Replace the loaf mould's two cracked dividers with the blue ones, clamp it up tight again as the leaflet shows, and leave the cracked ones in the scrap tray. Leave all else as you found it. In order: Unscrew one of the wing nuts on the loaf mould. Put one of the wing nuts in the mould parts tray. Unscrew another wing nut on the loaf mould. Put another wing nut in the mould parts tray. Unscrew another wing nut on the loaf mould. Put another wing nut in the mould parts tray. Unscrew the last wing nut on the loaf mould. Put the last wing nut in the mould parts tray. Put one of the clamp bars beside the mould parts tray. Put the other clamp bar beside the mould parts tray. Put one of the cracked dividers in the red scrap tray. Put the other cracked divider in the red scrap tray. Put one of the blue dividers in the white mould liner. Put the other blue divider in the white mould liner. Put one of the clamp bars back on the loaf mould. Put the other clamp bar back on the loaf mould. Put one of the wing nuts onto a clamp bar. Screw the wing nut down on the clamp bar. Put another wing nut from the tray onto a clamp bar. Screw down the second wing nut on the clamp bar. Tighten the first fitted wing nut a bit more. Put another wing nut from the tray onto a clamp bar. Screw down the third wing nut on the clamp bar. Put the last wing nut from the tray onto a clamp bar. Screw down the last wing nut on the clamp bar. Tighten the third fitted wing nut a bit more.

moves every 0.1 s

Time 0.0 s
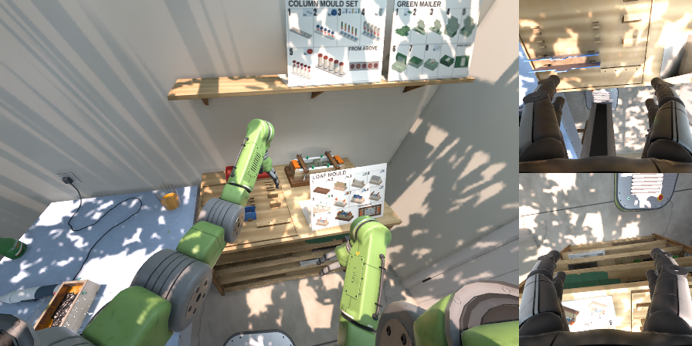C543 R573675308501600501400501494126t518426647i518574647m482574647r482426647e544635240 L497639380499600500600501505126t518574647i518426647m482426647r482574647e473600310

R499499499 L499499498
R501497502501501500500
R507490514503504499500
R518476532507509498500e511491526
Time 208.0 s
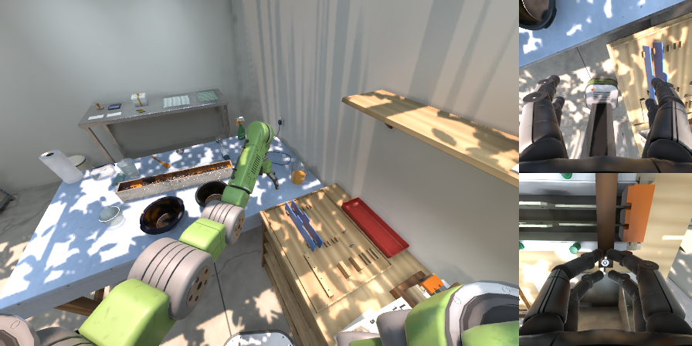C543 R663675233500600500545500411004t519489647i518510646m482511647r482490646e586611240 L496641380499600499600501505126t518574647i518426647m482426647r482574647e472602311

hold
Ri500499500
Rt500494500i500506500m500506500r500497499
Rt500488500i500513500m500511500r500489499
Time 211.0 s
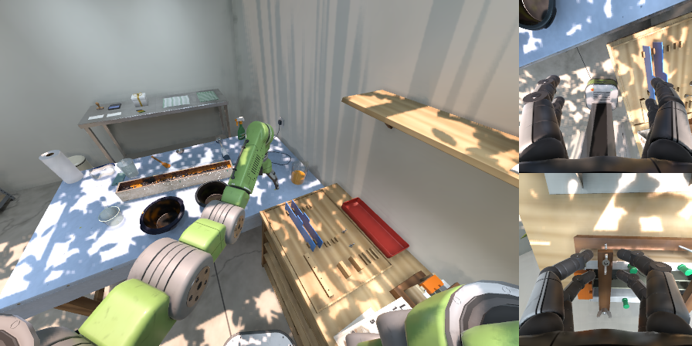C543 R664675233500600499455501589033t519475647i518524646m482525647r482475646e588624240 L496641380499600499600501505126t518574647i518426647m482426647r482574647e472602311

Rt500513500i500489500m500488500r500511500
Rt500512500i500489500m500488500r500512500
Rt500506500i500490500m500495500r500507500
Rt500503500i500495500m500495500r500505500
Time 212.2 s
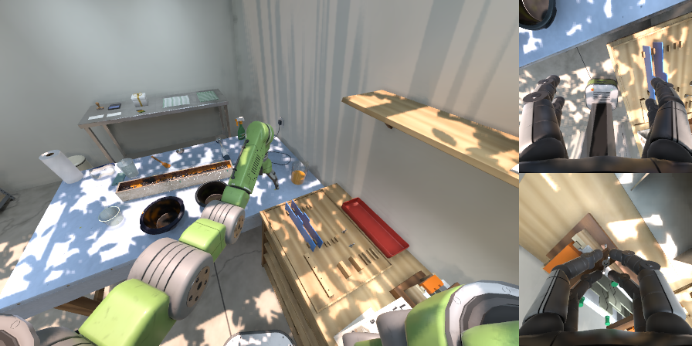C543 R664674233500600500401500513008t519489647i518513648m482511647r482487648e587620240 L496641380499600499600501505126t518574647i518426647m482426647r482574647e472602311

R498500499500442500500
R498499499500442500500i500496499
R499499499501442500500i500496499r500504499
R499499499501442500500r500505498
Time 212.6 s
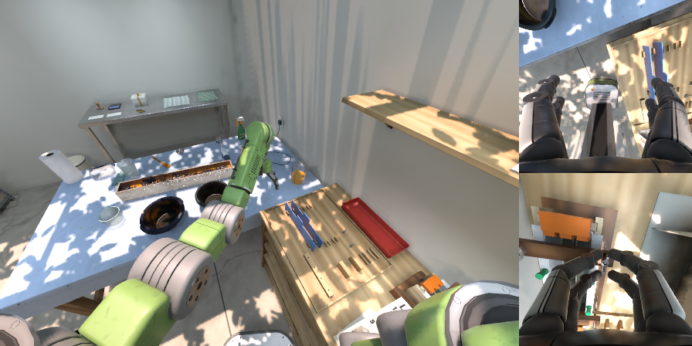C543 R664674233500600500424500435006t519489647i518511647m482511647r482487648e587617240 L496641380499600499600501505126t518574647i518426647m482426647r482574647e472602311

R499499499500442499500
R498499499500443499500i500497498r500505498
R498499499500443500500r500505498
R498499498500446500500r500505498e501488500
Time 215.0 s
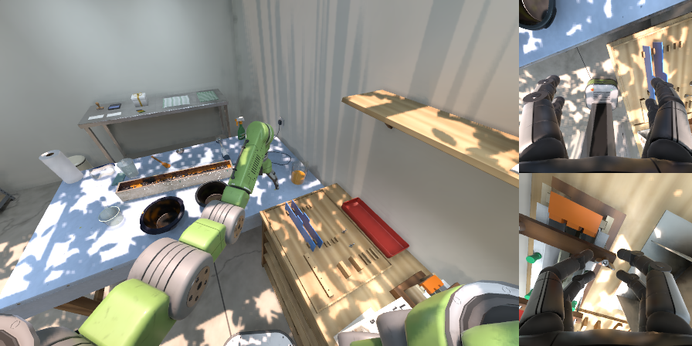C543 R664674233501600501427501431033t519475647i518525647m482525647r482475646e586616240 L496641380499600499600501505126t518574647i518426647m482426647r482574647e472602311

R499499499500558500500
R499499499500558500500
R499499499500558500500
R499499499500558500500
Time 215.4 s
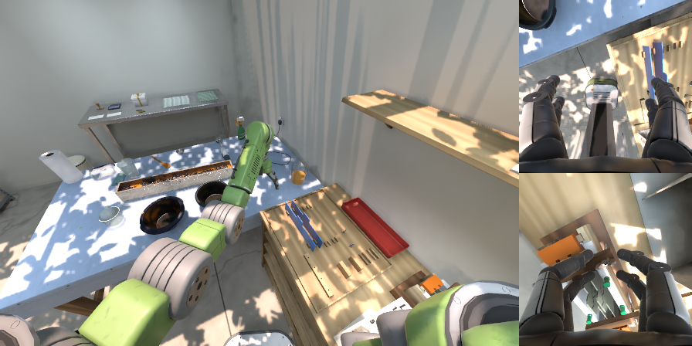C543 R664674233501600500400501508033t519475647i518525647m482525647r482475646e587620240 L496641380499600499600501505126t518574647i518426647m482426647r482574647e472602311

R499499499500557500500
R499499499500557500500
R499500499500554500500
R500500499500549500500
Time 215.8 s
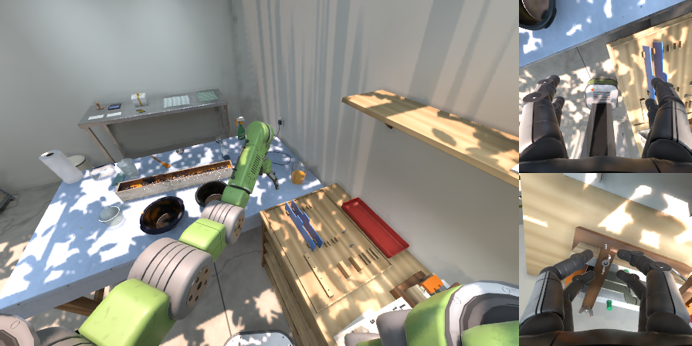C543 R664674233501600499436501577033t519475647i518525647m482525647r482475646e587624240 L496641380499600499600501505126t518574647i518426647m482426647r482574647e472602311

R500499499500534500500
R499499498500516500500
hold
hold
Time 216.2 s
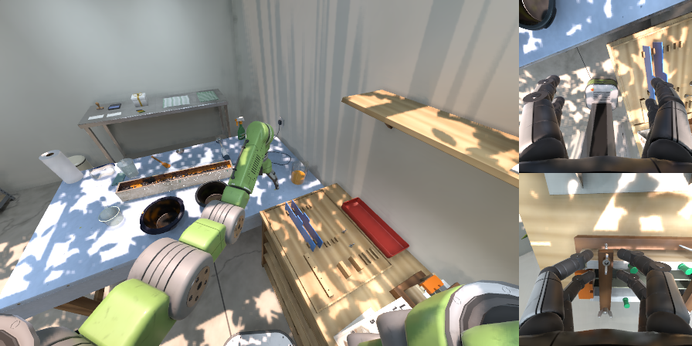C543 R664674232500600499455501589033t519475647i518525647m482525647r482475646e588625240 L496641380499600499600501505126t518574647i518426647m482426647r482574647e472602311

Rt500501500i500499500m500499500
Rt500507500i500494500m500494500r500505501
Rt500512500i500488500m500488500r500511501
Rt500512500i500488500m500488500r500511500
Rt500506500i500494500m500494500r500506500
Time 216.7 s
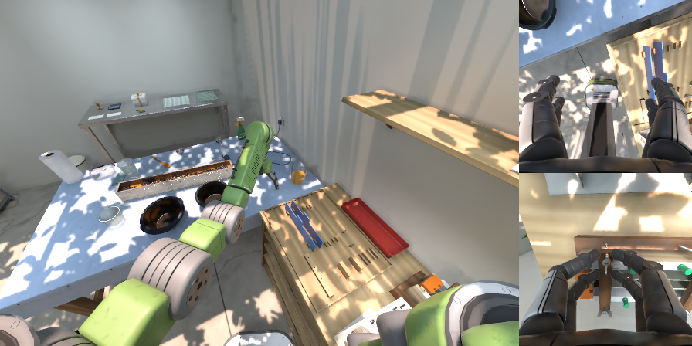C543 R664674232500600499455501589011t519487647i518514647m482514647r482484647e588625240 L496641380499600499600501505126t518574647i518426647m482426647r482574647e472602311

Rt500503500i500495500m500495500r500506500
Rt500504498i500495498m500494498r500506498
R499499499500489500500t500501500i500498500m500498500r500503500
R499499499500471500500i500499500r500501500e500492501
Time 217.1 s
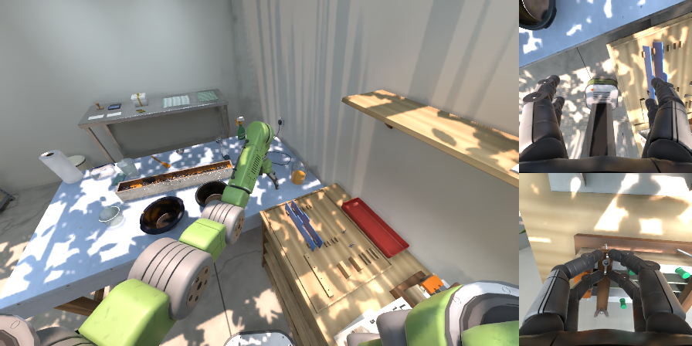C543 R664674233500600499445501584007t519490646i518512647m482510646r482489646e588625240 L496641380499600499600501505126t518574647i518426647m482426647r482574647e472602311

R499499499500456500500
R498499499500448500500r500501500
R499499498501444500500i500497499
R499499498500442500500i500496499
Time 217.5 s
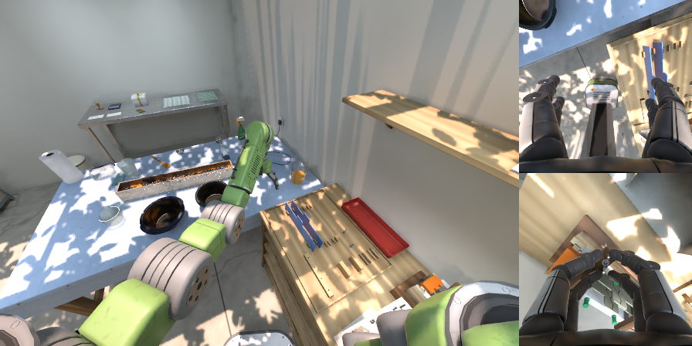C543 R664674233500600500403500524008t519489647i518513647m482511647r482487647e587621240 L496641380499600499600501505126t518574647i518426647m482426647r482574647e472602311

R499499499500442500500r500503499
R499499499500442500500
R499499499500442500500i500496499r500504499
R499500499500443500500
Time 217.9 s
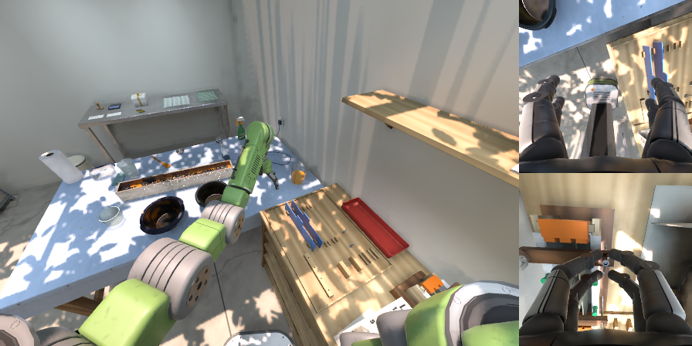C543 R664674233500600500418500443007t519489647i518512647m482511647r482487647e587618240 L496641380499600499600501505126t518574647i518426647m482426647r482574647e472602311

R498500499500443500500
R498499499501442500500i500496498r500505498
R499499499501442500500
R499499498500443500500
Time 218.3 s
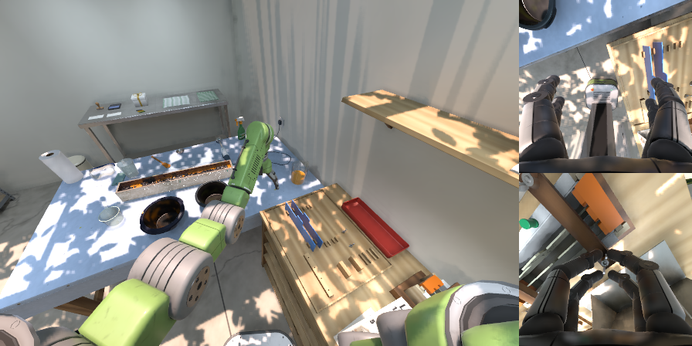C543 R663674233500600501486501401005t519489647i518510646m482511647r482489647e586614240 L496641380499600499600501505126t518574647i518426647m482426647r482574647e472602311

R498499499500446499500
R498499499500451499500e500490500
R499498499500466500500i500499500
R499498498500484500500
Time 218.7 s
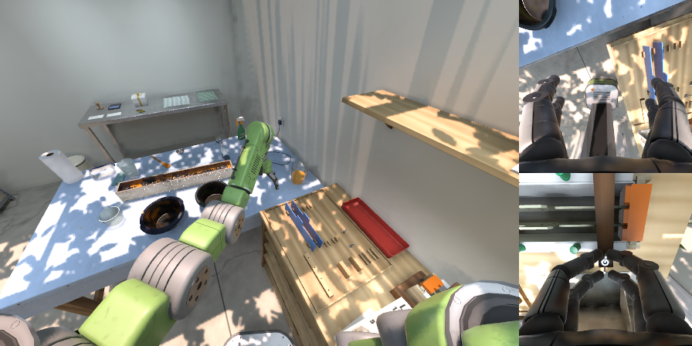C543 R663674233500600500544500410005t519489647i518510646m482511647r482490646e586611240 L496641380499600499600501505126t518574647i518426647m482426647r482574647e472602311

Rr500503499
Ri500499500
R499499499i500501500
Rt500494500i500507500m500506500r500496499
Rt500489500i500514500m500512500r500489499
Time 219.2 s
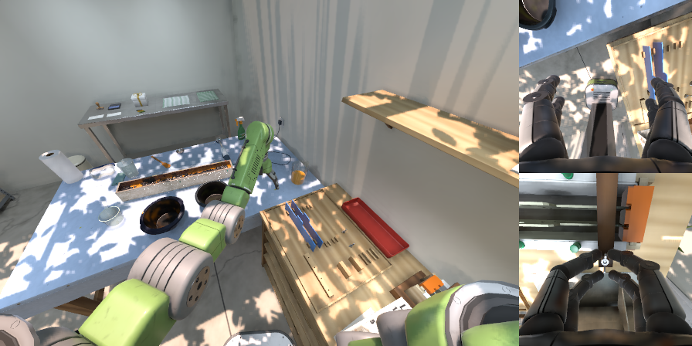C543 R663674233500600500545500411011t519486647i518512646m482513647r482488646e586611240 L496641380499600499600501505126t518574647i518426647m482426647r482574647e472602311

Rt500488500i500514500m500513500r500484499
Rr500488501
Rr500494501
hold
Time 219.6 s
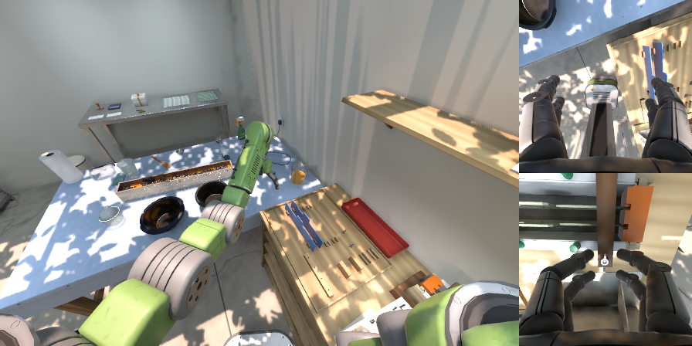C543 R663674233500600500545500411032t519476647i518524646m482524647r482475646e586611240 L496641380499600499600501505126t518574647i518426647m482426647r482574647e472602311

R499499499500511500500
R499500499500528500500
R499500499500543500500
R499499499500552500500
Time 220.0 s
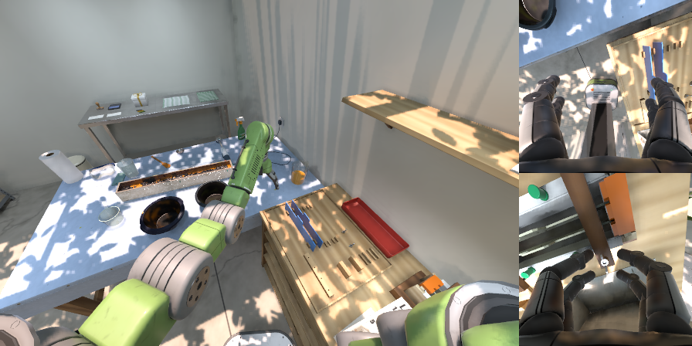C543 R663674233500600500502500400033t519476647i518525646m482525647r482475646e586612240 L496641380499600499600501505126t518574647i518426647m482426647r482574647e472602311

R499499499501556500500
R499499499500558500500
R499499499500558500500
R499499500500558500500
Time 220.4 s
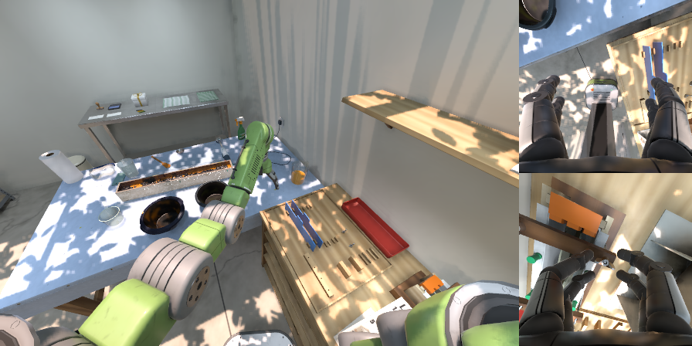C543 R664674233500600501427501431033t519476647i518525646m482525647r482475646e586616240 L496641380499600499600501505126t518574647i518426647m482426647r482574647e472602311

R499499499500558500500
R499499499500557500500
R499500499500557500500
R499500499500557500500
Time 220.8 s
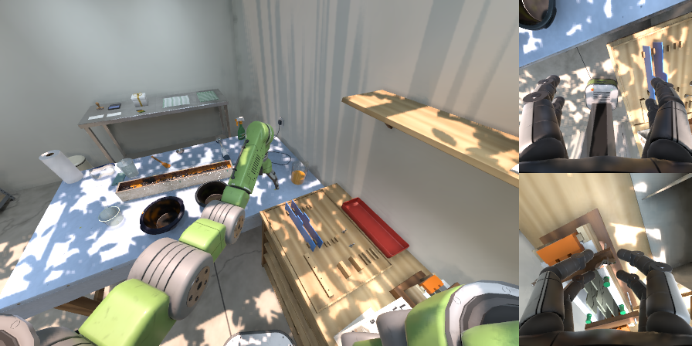C543 R664674233500600500400500508033t519476647i518525646m482525647r482475646e587620240 L496641380499600499600501505126t518574647i518426647m482426647r482574647e472602311

R500499498500558500500
R499498498500558500500
R499499499500554500500
R499499499500549500500
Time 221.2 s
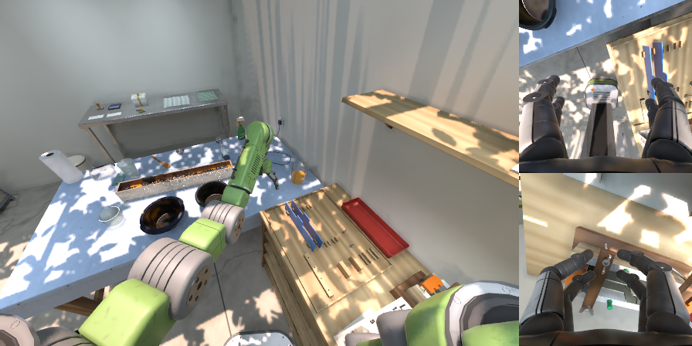C543 R664674233500600500436501577033t519476647i518525646m482525647r482475646e588623240 L496641380499600499600501505126t518574647i518426647m482426647r482574647e472602311

R499499499500534500500
R499499499500516500500
hold
R499499499
hold
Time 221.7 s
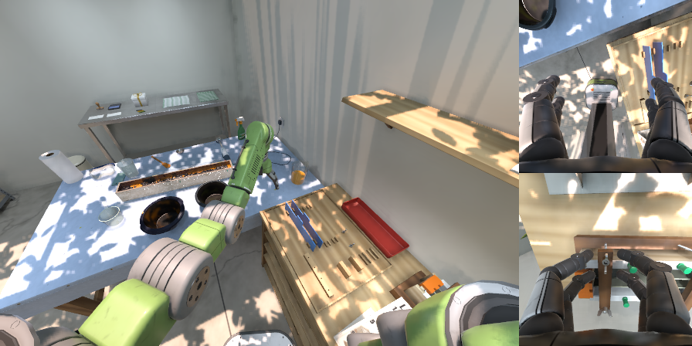C543 R664674233500600499455501589033t519476647i518525646m482525647r482475646e588625240 L496641380499600499600501505126t518574647i518426647m482426647r482574647e472602311

hold
Rt500504500i500497501m500496500r500503501
Rt500510500i500492501m500490500r500508501
Rt500513500i500488500m500487500r500512500
Rt500506500i500488500m500492500r500512500
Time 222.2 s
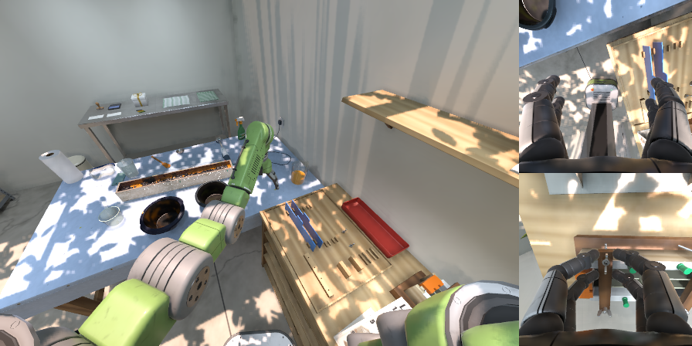C543 R664674233500600499455501589014t519486647i518516647m482515647r482484647e588625240 L496641380499600499600501505126t518574647i518426647m482426647r482574647e472602311

Rt500505499i500494499m500494499r500507499
Rt500503499i500497499m500496499r500503499
R499499499500496500500t500507498i500494497m500491497r500507497
R499499499500480500500t500501499i500497499m500497499r500503499e500493501
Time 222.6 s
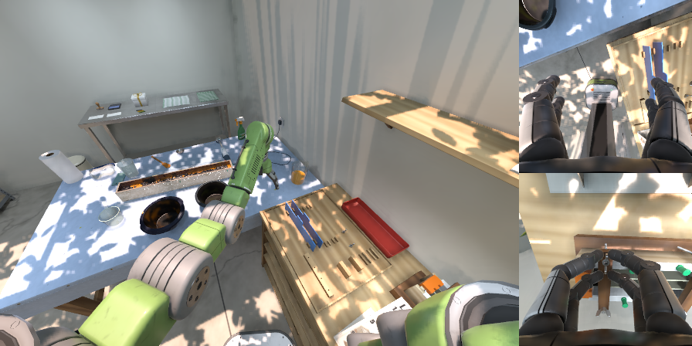C543 R664674233500600499450501587003t519492646i518511646m482508645r482490646e588624240 L496641380499600499600501505126t518574647i518426647m482426647r482574647e472602311

R499499499500464500500t500503499i500492498m500494498r500508498
R498499498500452500500t500497501i500500501m500503501r500498501
R499499499500445500500r500498501
R499499498500443500500m500504502r500497501
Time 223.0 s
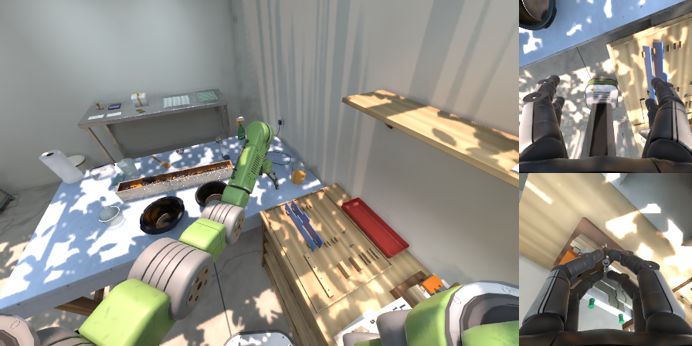C543 R664674233500600499406501533006t519490646i518512647m482510646r482489647e587621240 L496641380499600499600501505126t518574647i518426647m482426647r482574647e472602311

R499500499500442500500m500502501
R499500499500442500500
R499500499500442500500i500498500
R498500499501443500500r500502500
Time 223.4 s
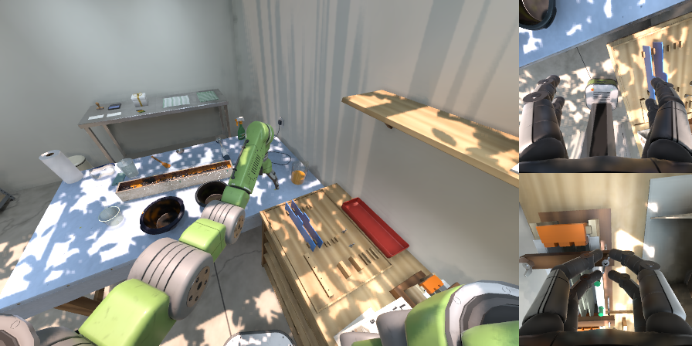C543 R664674233500600500412500452008t519489646i518513647m482511647r482486647e587618240 L496641380499600499600501505126t518574647i518426647m482426647r482574647e472602311

R498500499501443500500i500497499r500503499
R499499499500442500500i500497499r500504499
R499499499500442500500i500497499
R498499499500442500500r500505499
